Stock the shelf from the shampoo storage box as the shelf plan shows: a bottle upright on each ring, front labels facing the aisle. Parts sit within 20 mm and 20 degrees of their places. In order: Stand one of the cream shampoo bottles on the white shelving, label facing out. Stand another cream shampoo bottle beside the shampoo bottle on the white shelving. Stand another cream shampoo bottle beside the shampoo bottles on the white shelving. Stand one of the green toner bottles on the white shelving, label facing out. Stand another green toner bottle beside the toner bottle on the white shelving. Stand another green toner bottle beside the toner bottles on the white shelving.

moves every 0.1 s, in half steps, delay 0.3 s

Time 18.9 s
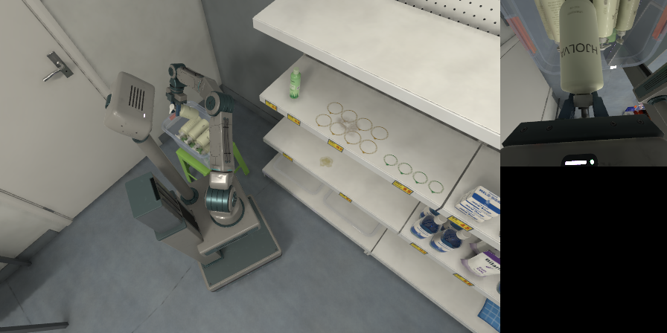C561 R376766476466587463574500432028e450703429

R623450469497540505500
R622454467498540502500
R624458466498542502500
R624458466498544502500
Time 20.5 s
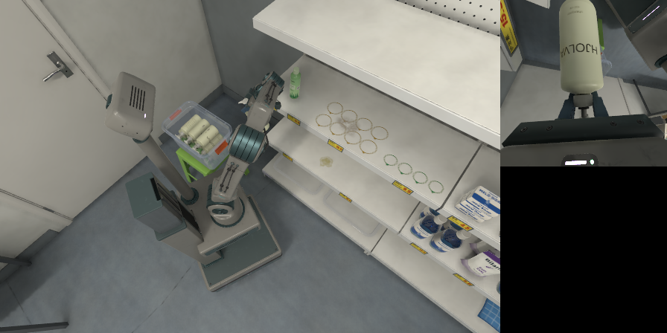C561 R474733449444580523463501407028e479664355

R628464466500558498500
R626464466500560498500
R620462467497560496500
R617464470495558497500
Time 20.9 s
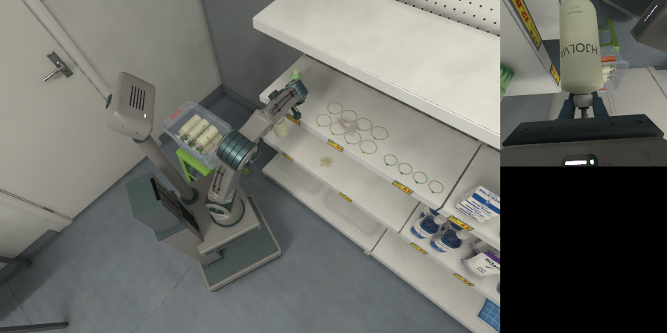C561 R500727441457580542431501428028e473662348

R611464473496558499500
R605466471498558498500
R595466473498556498500
R584470479498552498500
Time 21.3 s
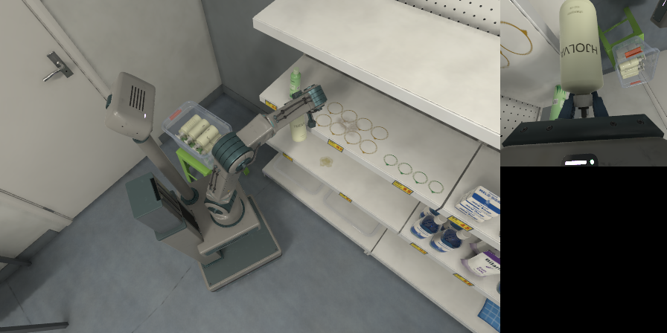C561 R525720434479581554407501462028e470661347

R564476484498542500500
R545482487498530500500
R523488492498516498500
hold
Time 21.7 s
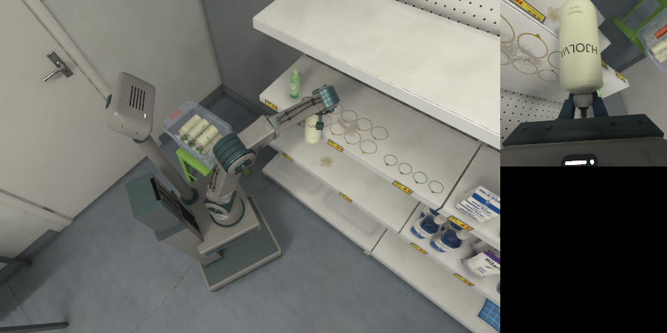C561 R547713428503582557400501505028e471661347

hold
hold
R513496478491492505500
R527494455488488512500
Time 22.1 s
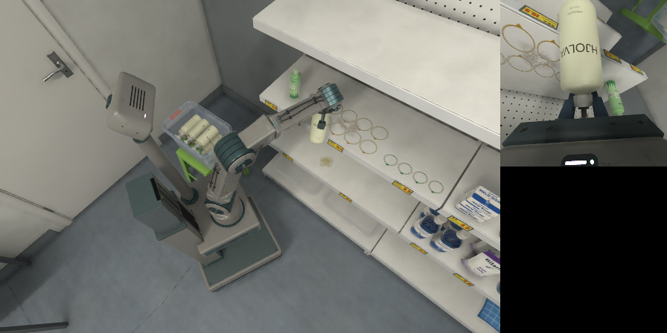C561 R552711427510582556401501515028e471661347

R541486437491496518500
R538478433495510517500
R544472418483524505500
R557474410472532492500
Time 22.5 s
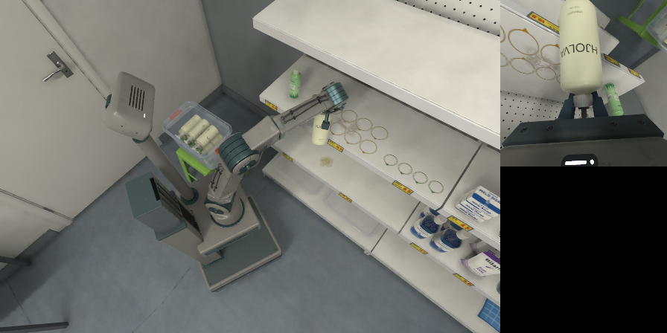C561 R554711423504585553401498511028e476663346

R585478432486536486500e515508494
R608484467511538482500
R617492500531532479500
R607492524541526475500
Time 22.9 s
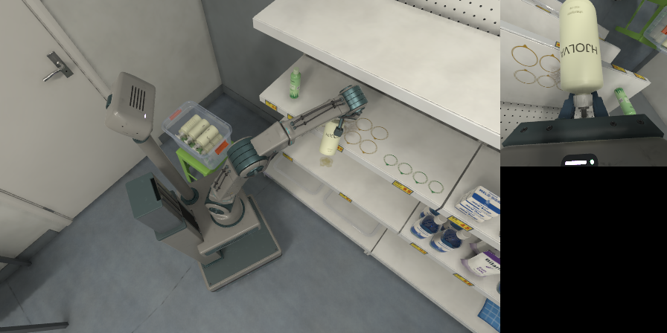C561 R564706407507590543403495525028e480665345

R599494537545524475500
R597496537545522475500
R591498538539522476500
R588498535531524479500
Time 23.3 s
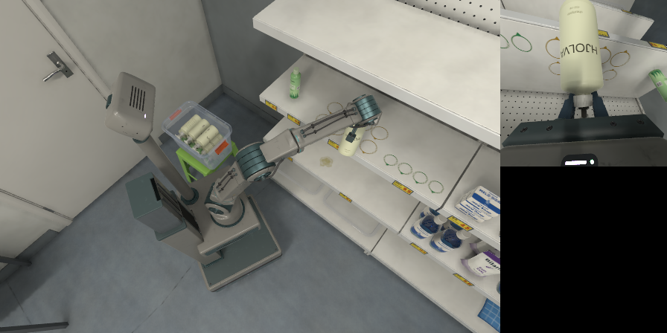C561 R586704405530579554411502546028e487668341

R582502534522526482500
R576508533512528488500
R561508529505524495500
R546506523502518498500
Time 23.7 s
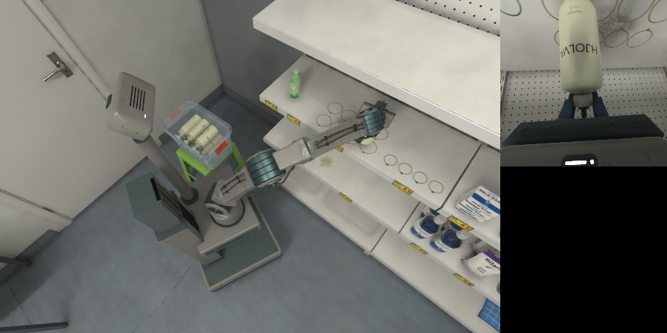C561 R605705412551555566420501560028e494672338

R535504515
R526504514
R515502508500502500500
hold
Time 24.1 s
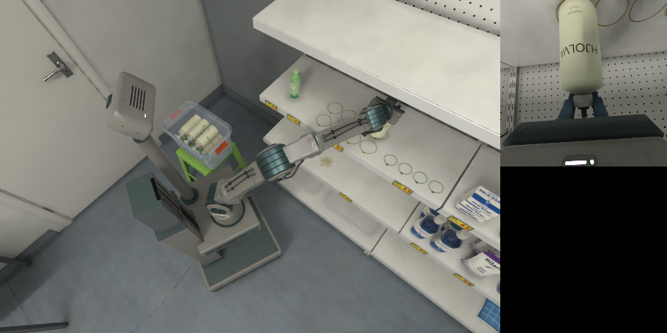C561 R619707417563549560431501572028e501676346

hold
R498496498
hold
hold
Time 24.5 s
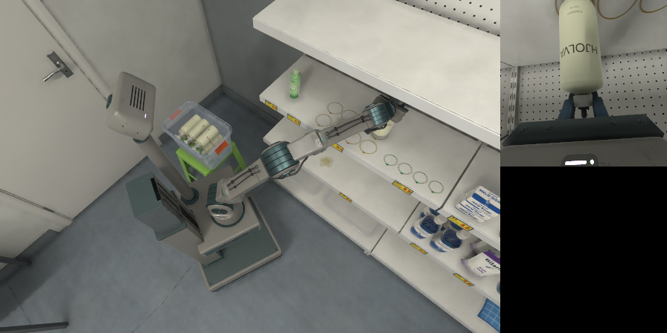C561 R623708419565549558432502574028e504679349

hold
R498496498
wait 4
R500500500
R500504500
R498508500502500500500
R498508498
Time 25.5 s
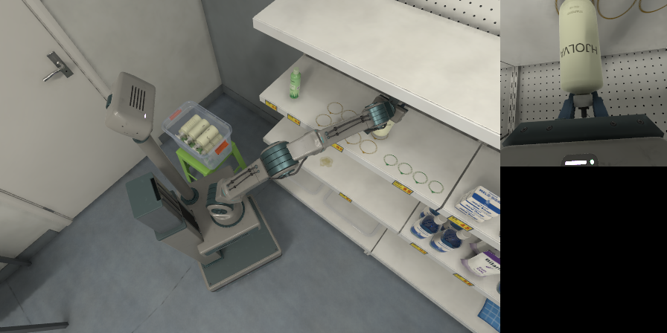C561 R622708419565549558432502574028e504679349

R498508498
R498508500
R498508500
R498508500
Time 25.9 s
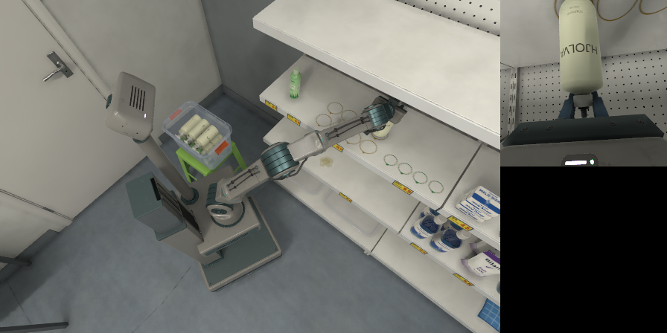C561 R622709419565548559433501574028e504679348

R498508500
R498508500
R500498498
hold
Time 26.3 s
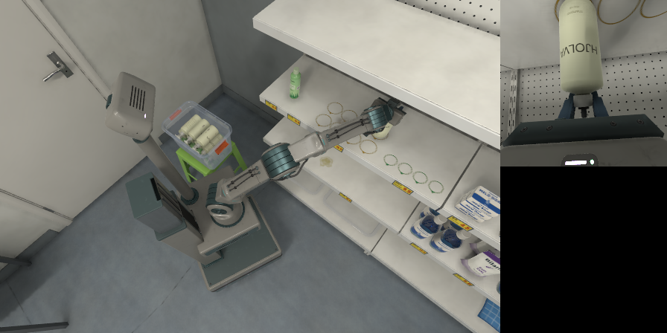C561 R622712419565548559432501574028e504679347

hold
hold
hold
hold
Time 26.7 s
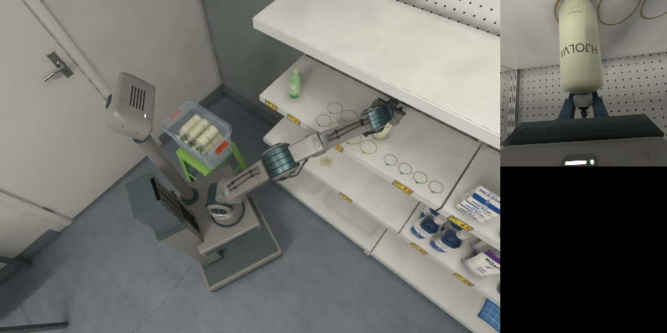C561 R622712419565548559432501574028e504679347

R500500500500500500514
R500500500500500500513
hold
hold
R495496495
